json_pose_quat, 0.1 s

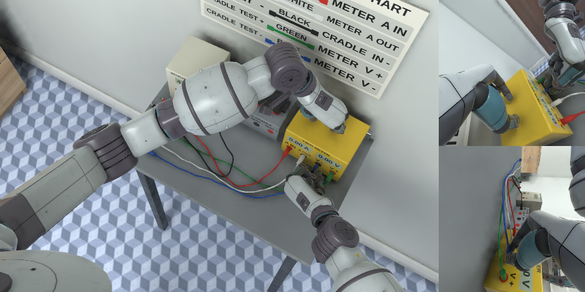R 706 -201 51, 86 -1 -51, 4 100 5, 0, tips 22 46 153, 25 71 156, 9 56 78. L 800 -169 145, 27 -1 -96, 1 100 -1, 20, tips 20 -30 152, 22 -88 154, 9 -54 91. Base. Camera 156 -221 1290, 36 20 -91, 49 -87 0
{"right": {"position": [0.706, -0.201, 0.051], "rotation": [0.494, 0.032, 0.869, 0.013], "gripper": 0.000, "thumb": [0.022, 0.046, 0.153], "index": [0.025, 0.071, 0.156], "middle": [0.009, 0.056, 0.078]}, "left": {"position": [0.800, -0.169, 0.145], "rotation": [0.135, 0.002, 0.991, -0.006], "gripper": 0.020, "thumb": [0.020, -0.030, 0.152], "index": [0.022, -0.088, 0.154], "middle": [0.009, -0.054, 0.091]}, "base": [0.000, 0.000, 0.000]}

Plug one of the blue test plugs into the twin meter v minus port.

{"right": {"position": [0.710, -0.201, 0.050], "rotation": [0.493, 0.032, 0.869, 0.013], "thumb": [0.023, 0.061, 0.148], "index": [0.027, 0.053, 0.150]}, "left": {"position": [0.802, -0.167, 0.133], "rotation": [0.131, 0.003, 0.991, -0.001], "gripper": 0.024, "thumb": [0.022, -0.027, 0.153], "index": [0.022, -0.089, 0.155], "middle": [0.009, -0.054, 0.090]}}
